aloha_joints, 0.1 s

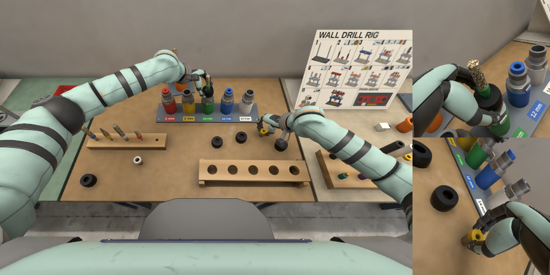R joints 22 55 -35 112 60 -63 35, 445 -227 837, 0 0 -100, 87 50 0, 17, tips 13 24 104, 20 53 105, 6 55 105. L joints 65 33 -61 77 81 -51 55, 576 -3 923, -17 -43 -89, -94 35 1, 43, tips 13 -9 104, 21 -64 106, 5 -65 105. Torso joints 285. Base. Head 0 56. Camera 106 -1 1395, 48 0 -87, 0 -100 0
[1.136, 0.578, -1.058, 1.340, 1.407, -0.882, 0.960, 0.54, 0.013, -0.009, 0.104, 0.021, -0.064, 0.106, 0.005, -0.065, 0.105, 0.379, 0.958, -0.607, 1.960, 1.053, -1.103, 0.612, 0.21, 0.013, 0.024, 0.104, 0.020, 0.053, 0.105, 0.006, 0.055, 0.105, 0.285, 0.000, 0.000, 0.000, 0.000, 0.979]

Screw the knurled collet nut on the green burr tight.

[1.047, 0.530, -0.988, 1.522, 0.932, -1.161, 1.728, 0.68, 0.013, -0.005, 0.104, 0.020, -0.074, 0.105, 0.005, -0.071, 0.105, 0.380, 0.961, -0.605, 1.963, 1.055, -1.105, 0.613, 0.03, 0.013, 0.040, 0.100, 0.019, 0.046, 0.103, 0.006, 0.046, 0.101, 0.284, 0.000, 0.000, 0.000, -0.001, 0.979]
